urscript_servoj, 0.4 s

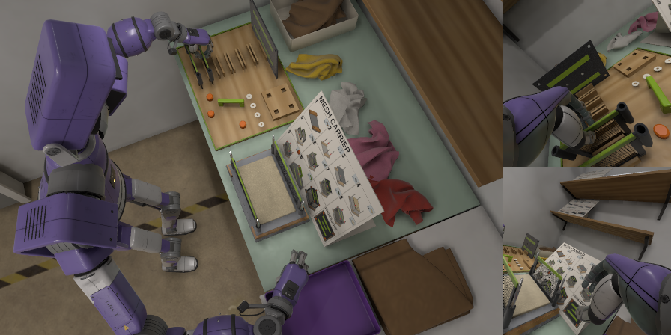R joints 43 52 -25 76 120 -58 -62, 516 -260 235, 14 53 -84, 60 63 50, 34, tips 15 23 124, 24 71 125, 6 71 125, -10 40 66. L joints -24 41 39 105 53 -53 -1, 283 534 125, 0 0 -100, -96 -29 0, 6, tips 15 -35 124, 24 -57 125, 7 -56 125, -10 -40 66. Torso joints 504. Base. Camera 454 -413 1414, -2 35 -94, 100 -8 -5
servoj([0.7472, 0.9086, -0.4284, 1.3320, 2.1028, -1.0199, -1.0836]) # right
rq_move(166) # right
set_thumb([0.015, 0.023, 0.124]) # right
set_index([0.024, 0.071, 0.125]) # right
set_middle([0.006, 0.071, 0.125]) # right
set_ring([-0.010, 0.040, 0.066]) # right
servoj([-0.4113, 0.7155, 0.6886, 1.8306, 0.9230, -0.9169, -0.0113]) # left
rq_move(238) # left
set_thumb([0.015, -0.035, 0.124]) # left
set_index([0.024, -0.057, 0.125]) # left
set_middle([0.007, -0.056, 0.125]) # left
set_ring([-0.010, -0.040, 0.066]) # left
set_torso([0.504])
set_base([0.000, 0.000, 0.0000])

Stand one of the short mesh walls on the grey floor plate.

set_thumb([0.015, 0.022, 0.124]) # right
servoj([-0.4127, 0.7164, 0.6911, 1.8330, 0.9242, -0.9191, -0.0101]) # left
rq_move(255) # left
set_thumb([0.016, -0.045, 0.121]) # left
set_index([0.023, -0.051, 0.123]) # left
set_middle([0.006, -0.049, 0.123]) # left
set_ring([-0.010, -0.040, 0.065]) # left
